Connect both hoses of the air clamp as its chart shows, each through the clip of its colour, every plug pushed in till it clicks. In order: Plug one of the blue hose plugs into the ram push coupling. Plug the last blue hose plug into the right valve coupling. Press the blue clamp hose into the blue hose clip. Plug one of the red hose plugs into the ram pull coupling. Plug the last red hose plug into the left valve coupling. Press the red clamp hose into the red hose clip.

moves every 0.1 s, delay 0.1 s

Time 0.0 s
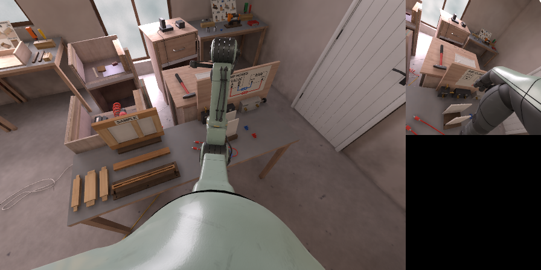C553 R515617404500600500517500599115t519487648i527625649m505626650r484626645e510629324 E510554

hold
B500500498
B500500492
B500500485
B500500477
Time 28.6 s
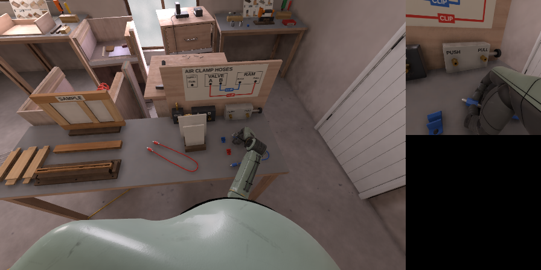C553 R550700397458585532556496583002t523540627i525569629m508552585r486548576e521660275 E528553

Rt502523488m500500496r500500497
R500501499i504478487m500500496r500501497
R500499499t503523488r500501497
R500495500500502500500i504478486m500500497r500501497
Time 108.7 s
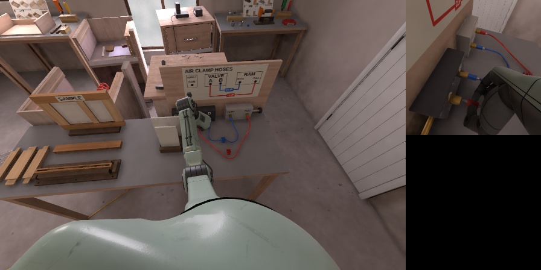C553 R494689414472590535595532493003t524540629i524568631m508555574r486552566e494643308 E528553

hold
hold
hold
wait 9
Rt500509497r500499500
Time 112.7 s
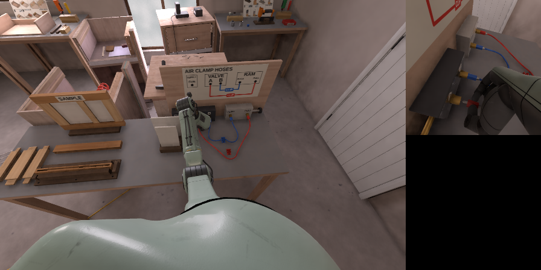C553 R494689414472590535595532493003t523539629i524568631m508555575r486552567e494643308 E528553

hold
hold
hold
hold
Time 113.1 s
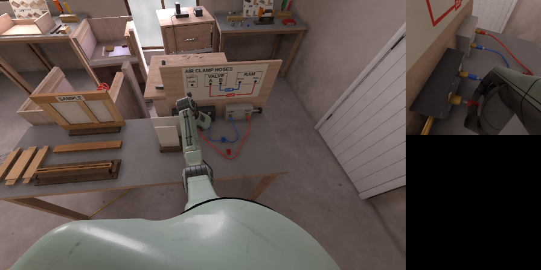C553 R494689414472590535595532493003t523539629i524568631m508555575r486552567e494643308 E528553

hold
hold
hold
hold
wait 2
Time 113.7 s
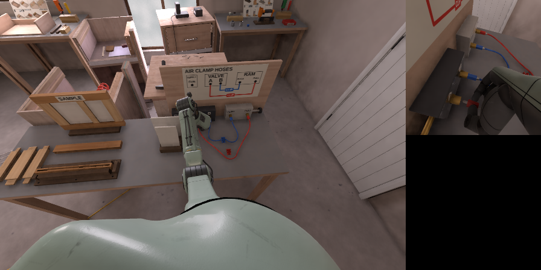C553 R494689414472590535595532493003t523539629i524568631m508555575r486552567e494643308 E528553

hold
hold
hold
hold
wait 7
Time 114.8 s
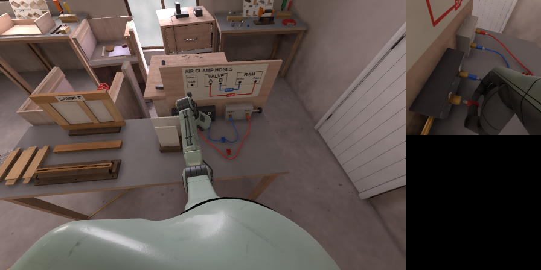C553 R494689414472590535595532493003t523539629i524568631m508555575r486552567e494643308 E528553

hold
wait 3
R499500501
R499500502
R499500503
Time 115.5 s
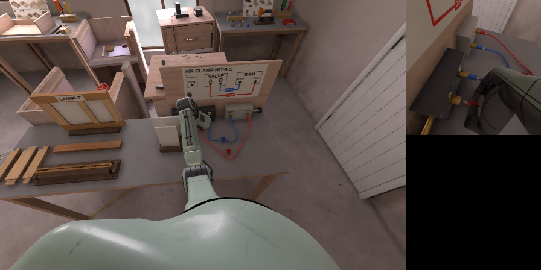C553 R493689414472590535594532493003t523539629i524568631m508555575r486552567e494643308 E528553

R499500503
R499500503
R500500503
R500500503
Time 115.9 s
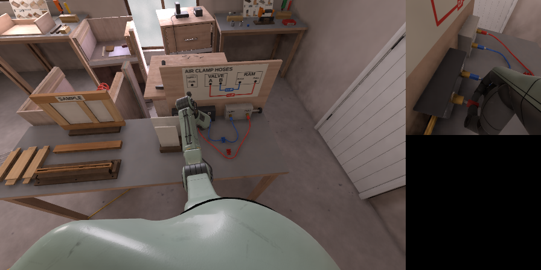C553 R493689416472590535595532493003t523539629i524568631m508555575r486552567e494642310 E528553

R500500503
Rt501512495i503485490m500499501
Rt501515494i504483488
Rt502517492i504481486
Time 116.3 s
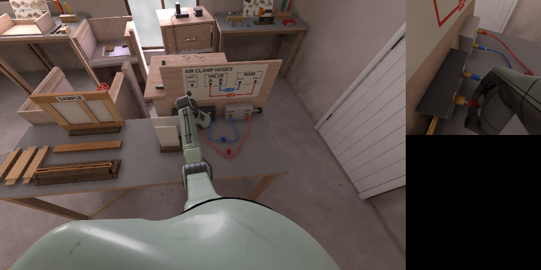C553 R493689416472590535595532493003t523539629i527568631m508554576r486552567e494641310 E528553

Rt502520490i502480485
Rt502518492i504482487m500500499
Rt502520490i504480485
R501500501499499500500t503523488i505477483
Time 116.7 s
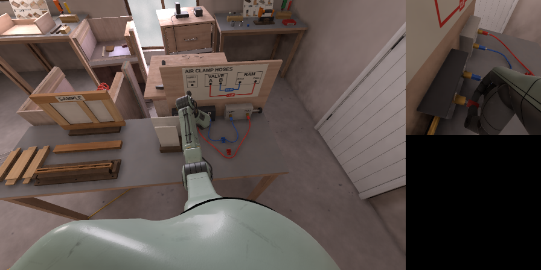C553 R493689417472590535595532493003t522539629i524568631m508554576r486552567e494641310 E528553

R501500503498496500500
R500498506498494500500
R500497509499493500500m500500501
R500497511499492500500
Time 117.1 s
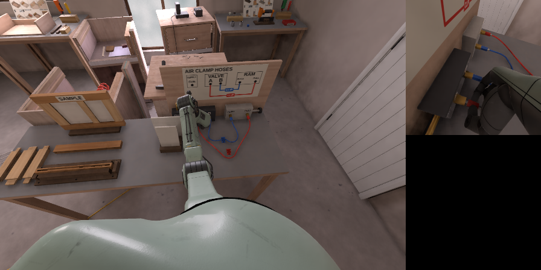C553 R493689417471590531595532497003t522539629i525568631m508554575r486552567e494640312 E528553

R499497511499492500500
R499497509499495500500
hold
R498497506501499501500t504524486i505478484
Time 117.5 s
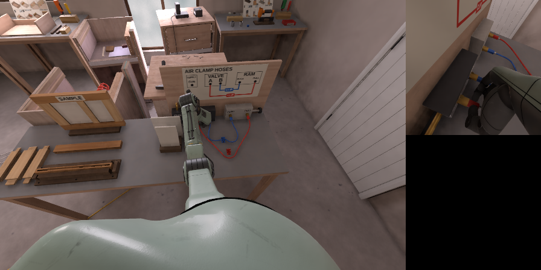C553 R493689419468591526595531506002t521540629i525568631m508554576r486552567e495638314 E528553

R499498504
R501499502
R502500499
R502500498
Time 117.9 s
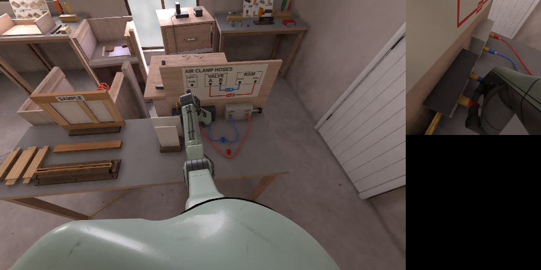C553 R494689419468591526595532506002t521540629i524568631m508554576r486552567e496639313 E528553

hold
hold
Rt502513494i503488493
Rt500501500i500499500
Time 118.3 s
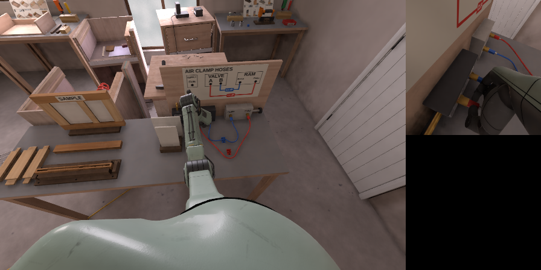C553 R494689418468591526595532507002t521540629i524568631m508554576r486552567e496639312 E528553

Rt500499500i500501500
hold
Rt499499500i499502500
Rt500499500i499502500
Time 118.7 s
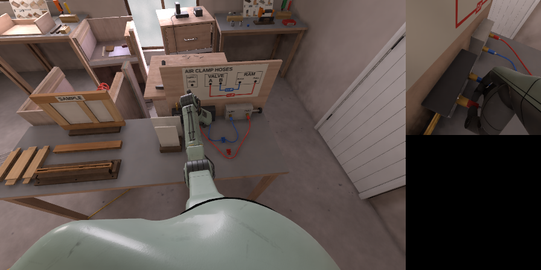C553 R494689418468591526595532507004t521538630i525569631m508554576r486552567e496640312 E528553

Rt500495500i499507500m500500501r500500501
R500501500t501494500i499509499m500499506r500498506
Rt501497499i499509499m500500507
Rt501501499i499507499m500500507r500499506
R502500500t500504499i499506500m500500507r501499507
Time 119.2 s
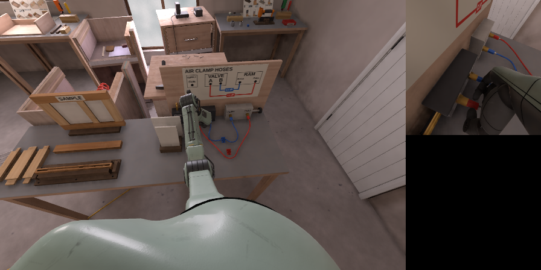C553 R494689418468591526595532507012t522533629i524576630m508553582r486550572e496639312 E528553

R503499499t500503500m500499506
R504496498m500499505r500499505
R505492497i499502501
R506489494500498500500
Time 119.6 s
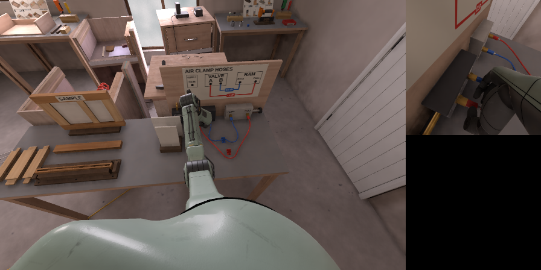C553 R494687418468591526595531507010t522536629i523580630m508552589r487549579e496640312 E528553

R507487489500494499500i500499501
R510486483500489498500i500497501
R513487475500483496500i500496500
R518490468500478495500
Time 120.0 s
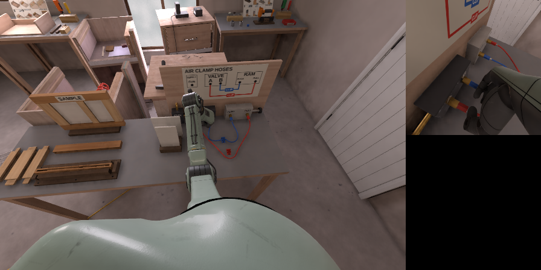C553 R498682413467592523594530515010t522536629i523579631m508552590r486549580e498644307 E528553

R524492463501473494500
R529495461501470494500i500499500
R532499461502469494500
R533502463503470494500
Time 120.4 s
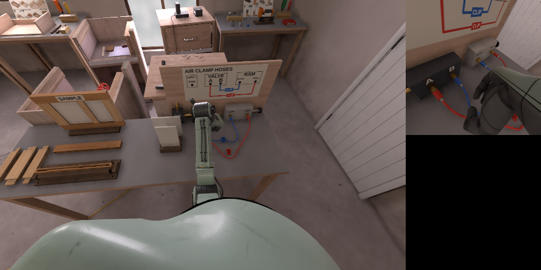C553 R508679397469594512583521551009t522536629i523576631m508552590r486549580e505654292 E528553

R533504465504472495500
R533505467504472495500
R532507469504473496500
R531510470504475496500
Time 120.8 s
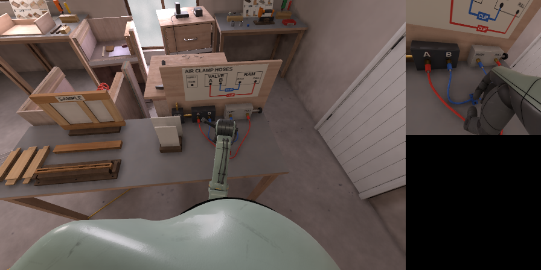C553 R522680381474596504554511583008t522537629i523576631m508552590r486549580e511661275 E528553

R532513472505475497500
R533515474505476498500
R533516475504478498500
R530517479504480498500
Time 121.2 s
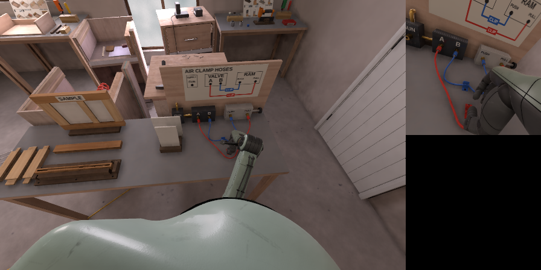C553 R536685368477597502519502598008t522537629i523576631m508552590r486549580e515663264 E528553

R524516484503484499500
R516512490502491499500
R508508494501496499500
hold
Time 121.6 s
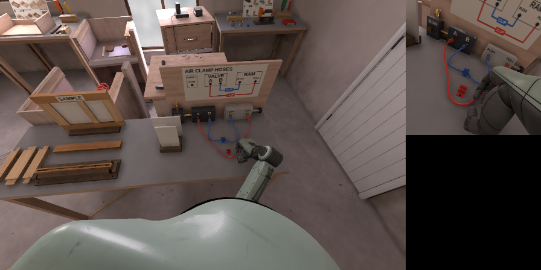C553 R547692360478598503496496600008t522537629i523576631m508552590r486549580e518663262 E528553

hold
hold
R498502503
R495504505
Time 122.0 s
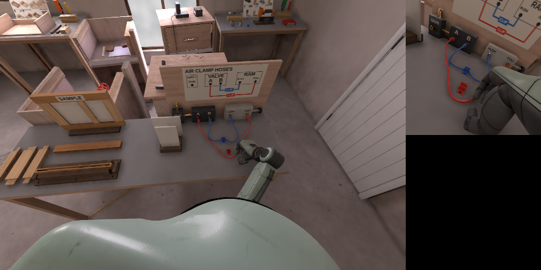C553 R547693360479598502494496600008t522537629i523576631m508552590r486549580e518663262 E528553

R492507507
R491510508
R493511506
R496511503
